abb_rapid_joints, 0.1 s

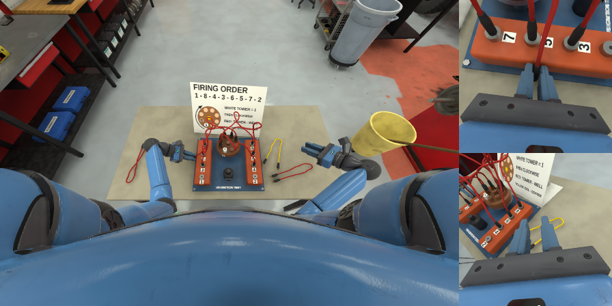R joints 53 0 114 68 -105 109, 433 -350 222, 65 61 -44, 68 -73 0, 23. L joints 22 7 84 44 -102 71, 467 207 47, 7 -71 -70, -100 0 -10, 14. Torso joints 806. Base. Head 0 63. Camera 94 0 832, 45 0 -89, 0 -100 0
T_ROB_R: MoveAbsJ [52.7,-0.3,114.1,67.6,-105.1,109.4], vmax, fine, tool0;
T_ROB_R: g_MoveTo 22.8;
T_ROB_L: MoveAbsJ [21.9,7.1,84.1,44.4,-102.3,71.2], vmax, fine, tool0;
T_ROB_L: g_MoveTo 13.8;
Set_torso [806.0];
Set_base [0.0,0.0,0.0];
Set_head [0.0,63.0];

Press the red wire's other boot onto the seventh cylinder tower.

T_ROB_R: MoveAbsJ [52.7,-0.2,114.0,67.6,-105.2,109.4], vmax, fine, tool0;
T_ROB_L: MoveAbsJ [21.7,7.0,84.4,44.3,-102.4,71.4], vmax, fine, tool0;
T_ROB_L: g_MoveTo 0.4;
Set_base [0.1,-0.1,0.0];
